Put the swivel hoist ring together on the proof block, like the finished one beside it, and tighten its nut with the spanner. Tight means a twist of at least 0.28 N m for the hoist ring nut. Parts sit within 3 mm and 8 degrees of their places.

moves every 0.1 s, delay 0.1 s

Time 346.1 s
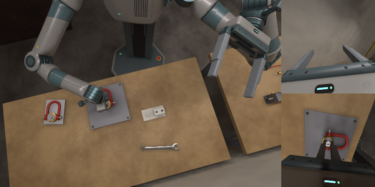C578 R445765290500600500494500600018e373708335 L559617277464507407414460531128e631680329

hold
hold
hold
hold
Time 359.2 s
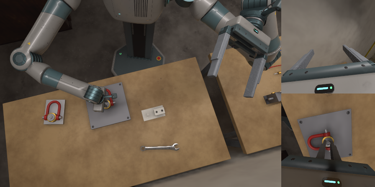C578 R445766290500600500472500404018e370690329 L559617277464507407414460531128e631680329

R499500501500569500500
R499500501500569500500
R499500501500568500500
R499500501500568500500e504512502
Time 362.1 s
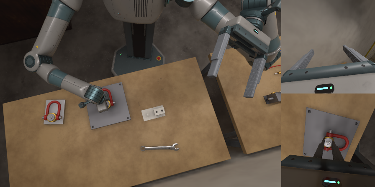C578 R445766290499600500450500586030e372703333 L559617277464507407414460531128e631680329

R499499501500431499500e497482494
R499499501500431500500
R499499501500431500500
R500499501500432500500
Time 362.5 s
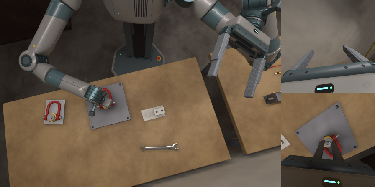C578 R445766290499600500403499523030e371697331 L559617277464507407414460531128e631680329

R499499501500432499500
R499499501500432499500
R499499502500431500500
R499499501500431500500
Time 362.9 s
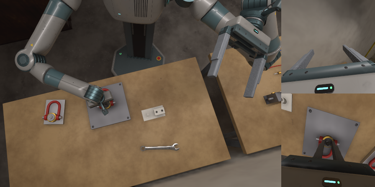C578 R445766290500600500416500446030e370693330 L559617277464507407414460531128e631680329

R499499501500431500500
R500499501501431500500e502485494
R500499501500431500500
R499499501500431500500
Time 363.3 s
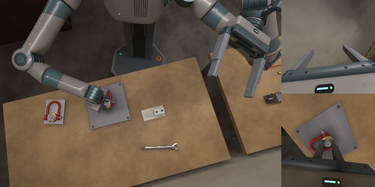C578 R445766290500600500481500402030e370688329 L559617277464507407414460531128e631680329

R499499501500431500500
R499499502500432500500
R500499501500432500500
R499499501501431500500
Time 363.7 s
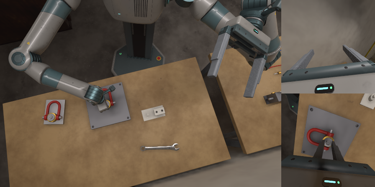C578 R445766290500600500557500418030e370685328 L559617277464507407414460531128e631680329

R499499501501431500500
R499499501500431500500e502488496
R500499501500431500500
R499499502500435500500
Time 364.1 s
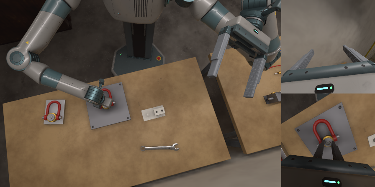C578 R445766290500600500599500485030e371681327 L559617277464507407414460531128e631680329

R499499501500454500500
R499499502500475500500
hold
R500499501
